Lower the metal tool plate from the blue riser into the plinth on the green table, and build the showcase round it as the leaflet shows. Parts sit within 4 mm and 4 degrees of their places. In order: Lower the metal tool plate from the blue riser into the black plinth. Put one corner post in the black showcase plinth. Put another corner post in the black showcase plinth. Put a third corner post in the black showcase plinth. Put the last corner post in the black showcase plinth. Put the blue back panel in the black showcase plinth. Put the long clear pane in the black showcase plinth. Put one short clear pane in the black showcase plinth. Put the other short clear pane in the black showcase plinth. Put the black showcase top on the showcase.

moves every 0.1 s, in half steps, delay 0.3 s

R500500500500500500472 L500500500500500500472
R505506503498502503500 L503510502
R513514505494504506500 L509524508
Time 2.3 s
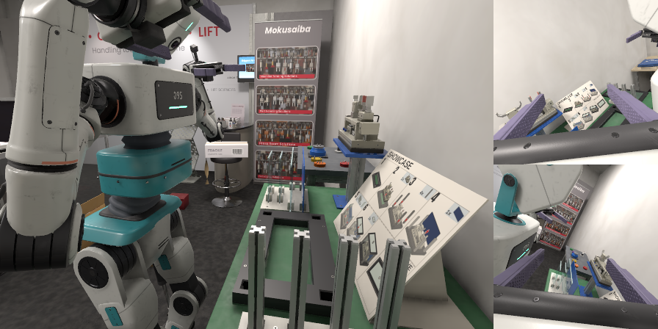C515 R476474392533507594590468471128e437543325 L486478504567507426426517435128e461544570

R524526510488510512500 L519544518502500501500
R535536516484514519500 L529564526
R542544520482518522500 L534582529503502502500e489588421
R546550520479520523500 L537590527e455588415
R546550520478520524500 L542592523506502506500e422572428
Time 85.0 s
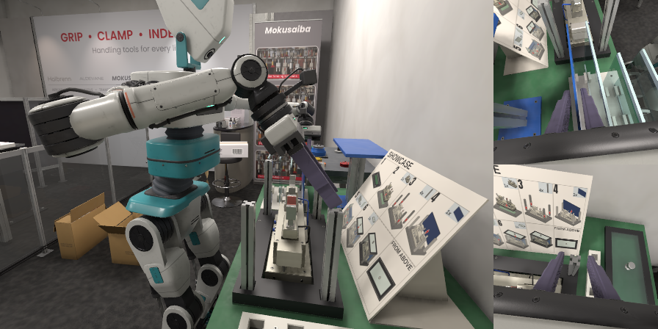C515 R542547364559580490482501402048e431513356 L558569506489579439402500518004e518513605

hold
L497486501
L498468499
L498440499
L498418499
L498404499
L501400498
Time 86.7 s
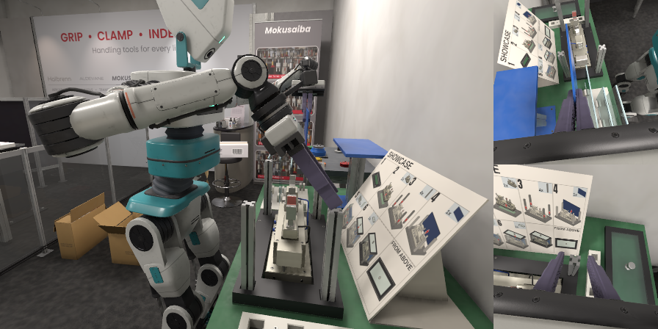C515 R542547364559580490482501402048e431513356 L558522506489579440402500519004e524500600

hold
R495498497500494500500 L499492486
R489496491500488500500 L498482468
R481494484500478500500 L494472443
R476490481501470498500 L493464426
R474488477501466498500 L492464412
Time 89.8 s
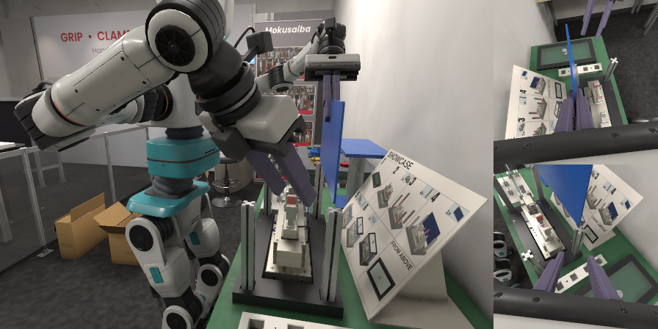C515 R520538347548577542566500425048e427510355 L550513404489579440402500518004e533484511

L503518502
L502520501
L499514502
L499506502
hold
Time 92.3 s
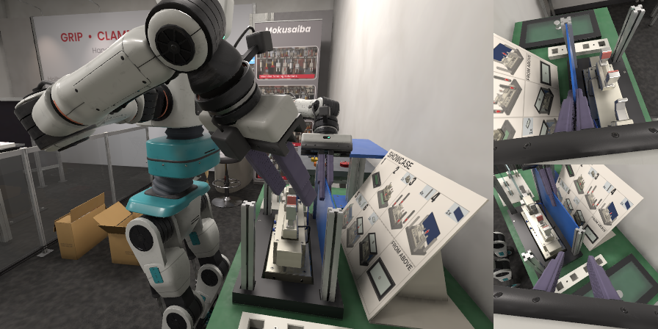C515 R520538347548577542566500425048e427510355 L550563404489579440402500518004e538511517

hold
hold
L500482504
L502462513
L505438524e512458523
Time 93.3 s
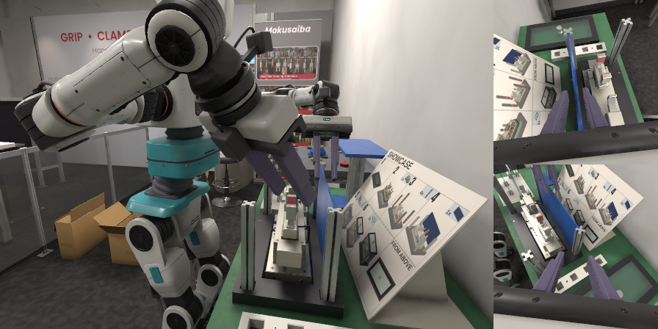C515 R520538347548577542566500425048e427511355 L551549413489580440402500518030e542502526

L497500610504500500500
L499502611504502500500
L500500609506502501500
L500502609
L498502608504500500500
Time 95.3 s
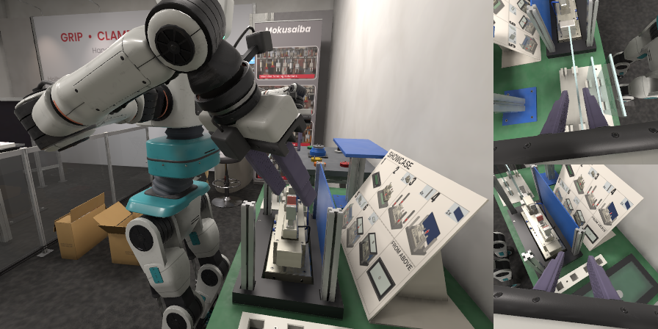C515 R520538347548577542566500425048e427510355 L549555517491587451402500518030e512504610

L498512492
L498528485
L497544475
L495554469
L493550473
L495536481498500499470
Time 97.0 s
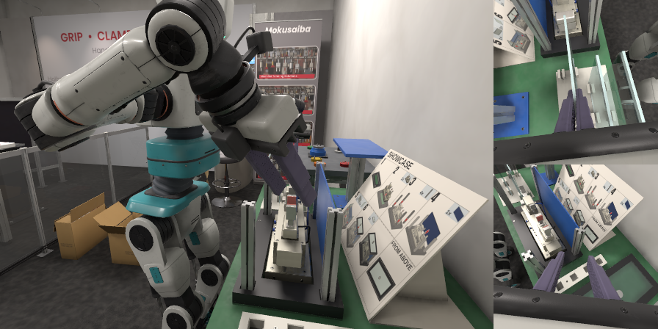C515 R520538347548577542566500425048e427510355 L548568508491587451402500518004e516508607

L498404499
L500398500
L500398500e512472488
L501402498e513470487
L501408498e514472485
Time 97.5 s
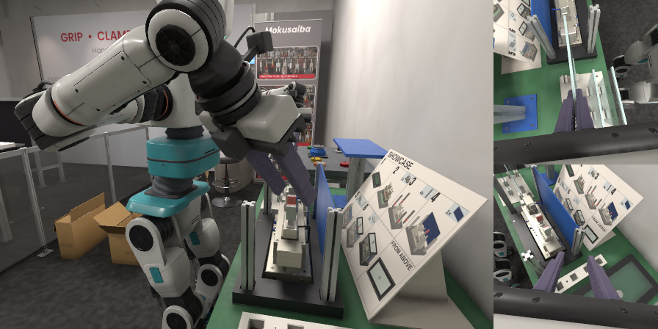C515 R520538347548577542566500425048e427510355 L547545508491587451402500518004e518504606

L500418500e515476483
L500436500e510478487
L500460500
L500482500
hold
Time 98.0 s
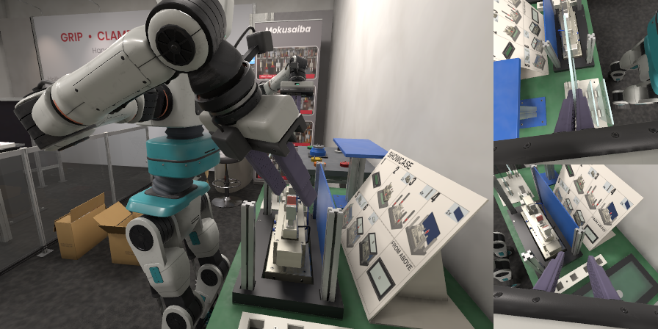C515 R520538347548577542566500425048e427510355 L547525508491587451402500518004e521496602

L500498500
hold
L499498497
L495492485
L488484469
L480472448
L472466430
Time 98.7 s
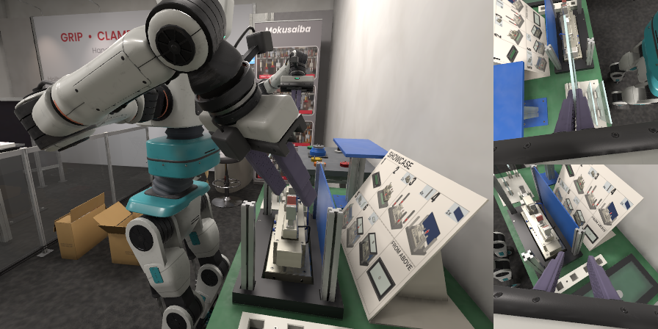C515 R520538347548577542566500425048e427510355 L547522508491587451402500518004e522495601

L467464415
L464466408e537460431
L463470406e532458426
L461476405e529464424
L461484405e525466419
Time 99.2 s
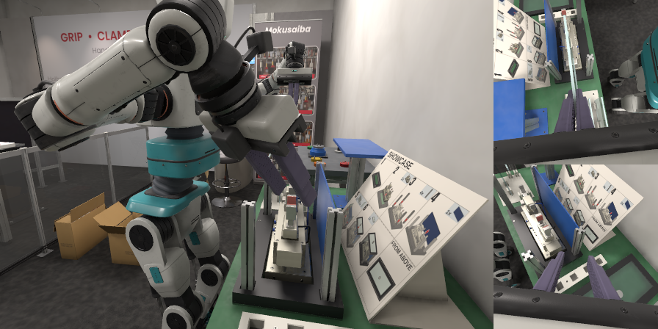C515 R520538347548577542566500425048e427510355 L540515490491587452402500518004e532488586

L461490405
L461494405
L462496403
L462498403
L462498403
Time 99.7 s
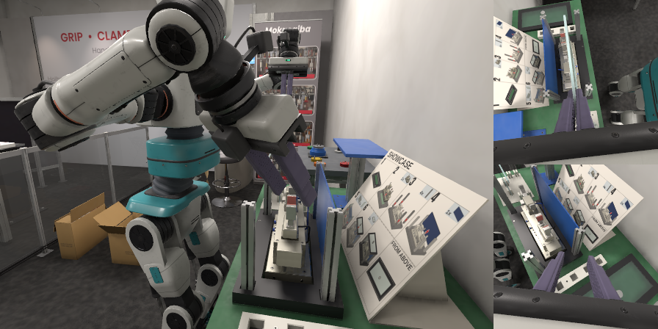C515 R520538347548577542566500425048e427510355 L529510461491587451402500518004e538479564

L462498403
L462498403
L462498403e478478408
L462498403e471480408
L466500410
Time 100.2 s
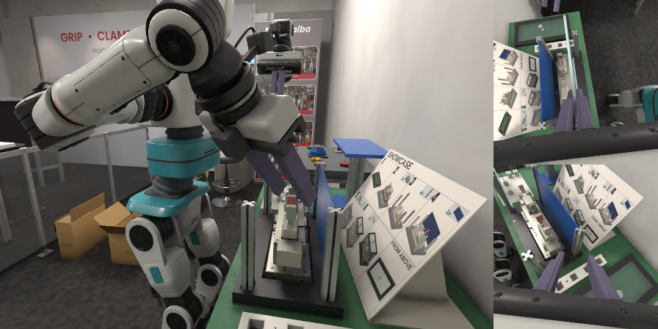C515 R520538347548577542566500425048e427510355 L520510437491587452402500518004e537473538

L470504422
L483512450
L494520478
L500514496
hold
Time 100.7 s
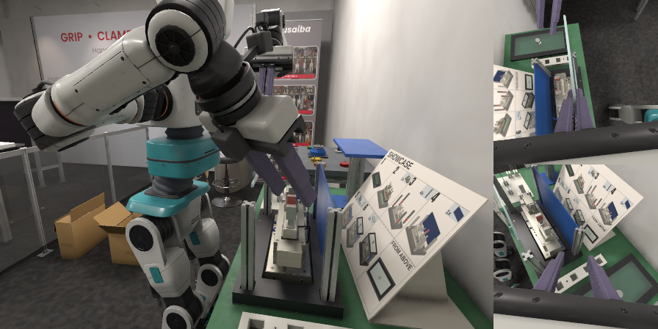C515 R520538347548577542566500425048e427510355 L510511413491587452402500518004e530471517

hold
hold
L501508503
L502516504
L502522501
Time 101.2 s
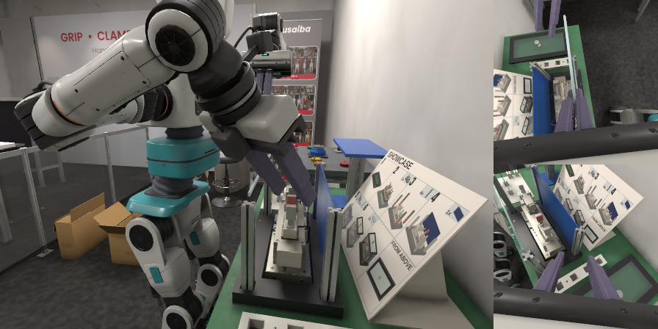C515 R520538347548577542566500425048e427510355 L510514412491587451402500518004e531472517

L500520500
L499512502
hold
hold
hold
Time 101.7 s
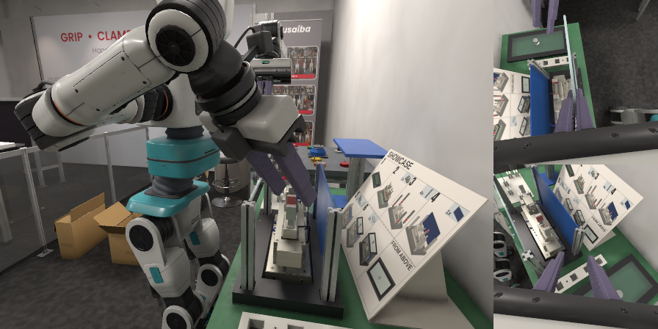C515 R520538347548577542566500425048e427510355 L510519412491587451402500518004e532474517

L500512500
L500532500
L500556500
L500572500502500501500
L502584501
L500586500
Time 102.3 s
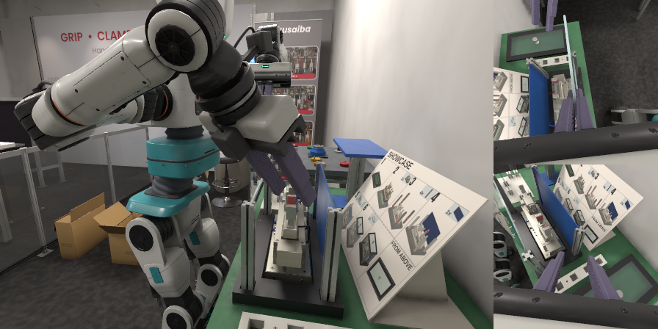C515 R520538347548577542566500425048e427510355 L510524412491587451402500518004e534477518

L499586502
L499584502
L500578500
L499568502
L501552503
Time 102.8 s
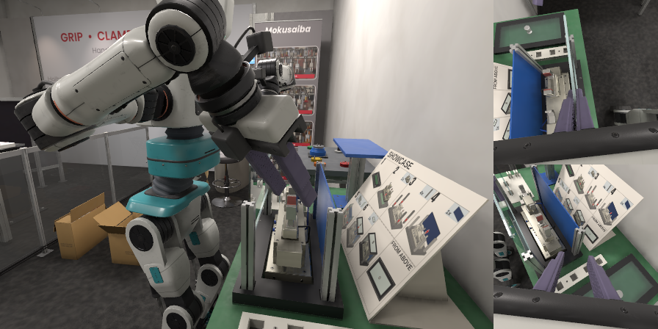C515 R520538347548577542566500425048e427510355 L510547412491587451402500518004e537488517

L502538501500500500526
L500524500
L500514500e498496496
Le498494496
L499502502
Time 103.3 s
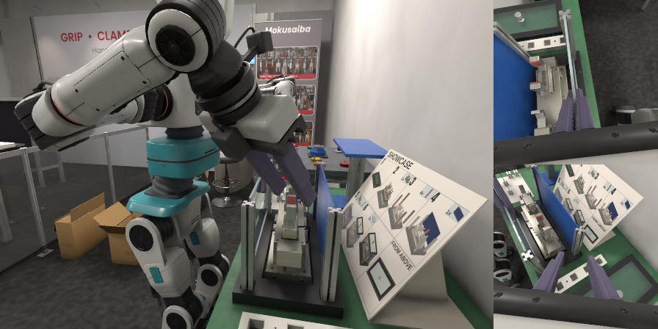C515 R520538347548577542566500425048e427510355 L510563412491587451402500518004e538495516

hold
hold
hold
hold
L502484504
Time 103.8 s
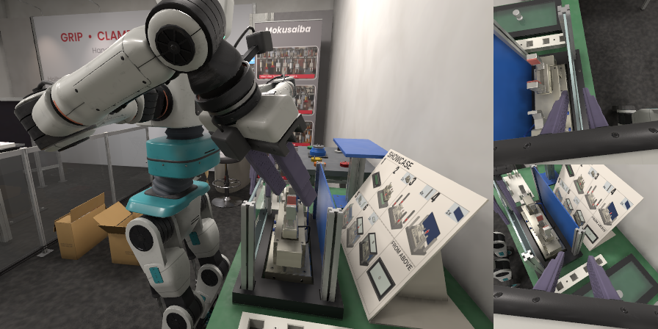C515 R520538347548577542566500425048e427510355 L510564412491587451402500518030e537494516

L504464509
L503438518
L503424530
L513436557
L521460582
L528480598503500499500
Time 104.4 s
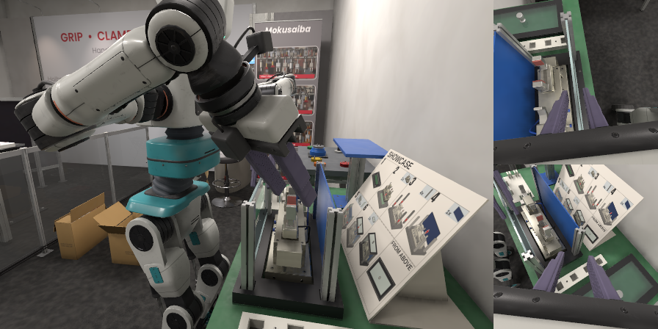C515 R520538347548577542566500425048e427510355 L511554415491587451402500518030e538488521

L527494602
L526500604
L528502605e501506608
L528504605e492508607
L526502604e484512609
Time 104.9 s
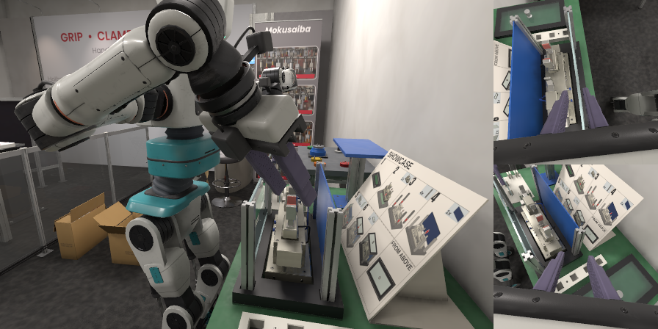C515 R520538347548577543566500425048e427510355 L518546441492587452402501518030e542486547

L528502605504502500500
L528502605
L528502605
L528504605
L528508605
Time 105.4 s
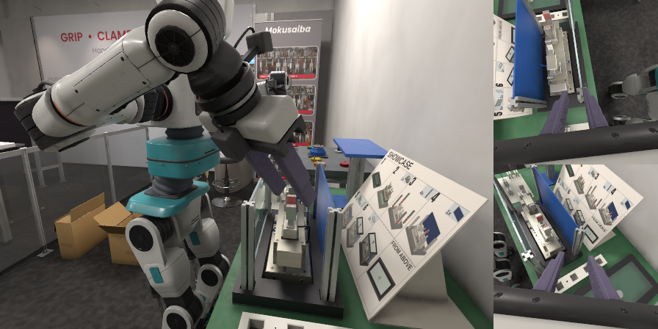C515 R520538347548577543566500425048e427510355 L525546467492587452402501518030e537490577

L526512604e436522588
L526518604
L527524602503500499500
L526528597504500500500
L523528586
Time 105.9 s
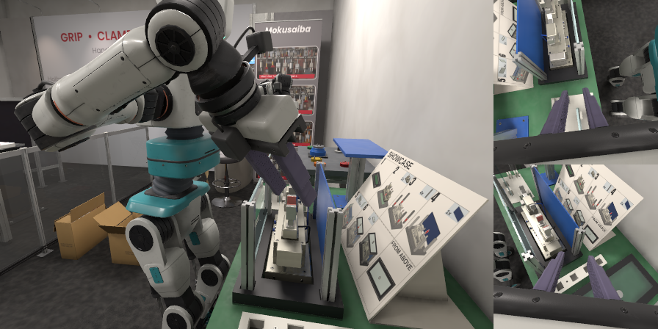C515 R520538347548577543566500425048e427510355 L532548495492588452402501519030e520497603

L518522564
L512516542
L508508519
hold
L500500500
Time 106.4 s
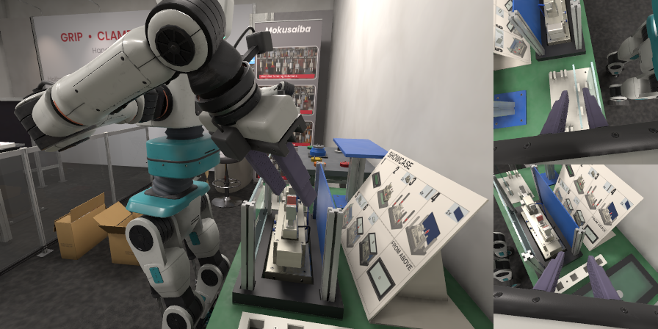C515 R520538347548577542566500425048e427510355 L538554517491588453402500519030e506502614

hold
L498502499
L497514493
L497528486
L495544476
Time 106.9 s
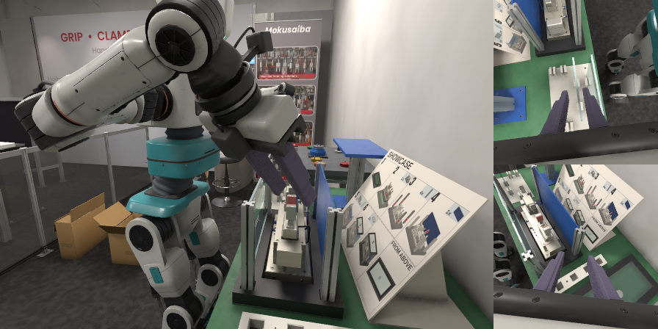C515 R520538347548577542566500425048e427510355 L538555519491588454402500519030e506502614

L494554471
L494548475
L495536481501500498470
L497524486
L498518492
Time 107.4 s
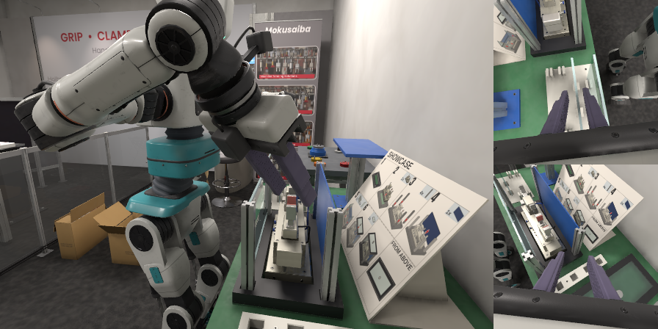C515 R520538347548577542566500425048e427510355 L537566513491589454402500519030e510504611

hold
L498502499
hold
L498500499499500502500
hold
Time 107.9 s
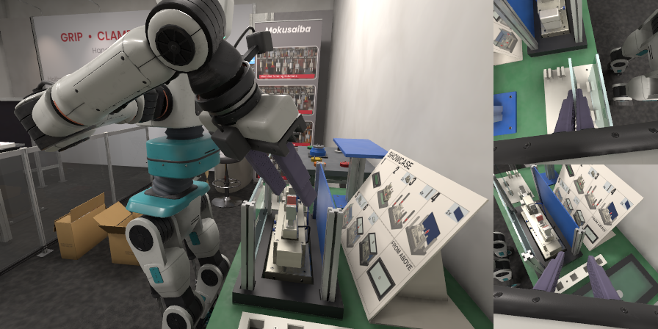C515 R520538347548577542566500425048e427510355 L536570511492589455402501519003e512505610

hold
L498482499
L498460499e498486499
L499436502e498482499
L499422502e498478499
L498432499e500482500
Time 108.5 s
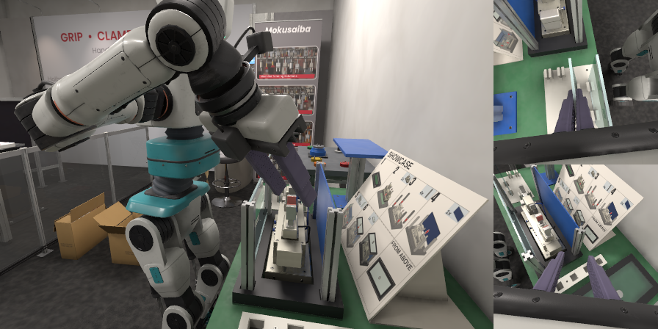C515 R520538347548577542566500425048e427510355 L536566511492589454402501518003e512503610

L501452498e503492499
L500478500e502494497
L500494500e500498500
hold
hold
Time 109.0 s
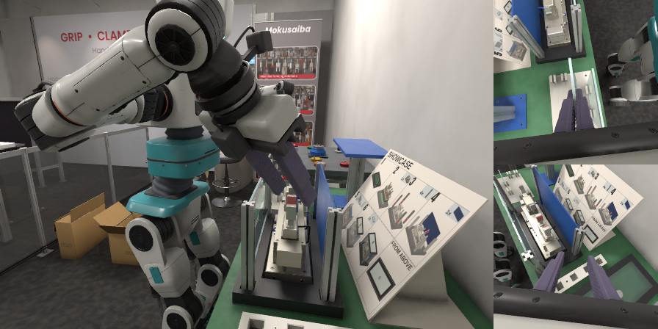C515 R520538347548577542566500425048e427510355 L536552511491589454402500519003e512500610

hold
hold
L501482494500498500500
L503460488500494500500
L503434476500490500500
L502414469500488500500
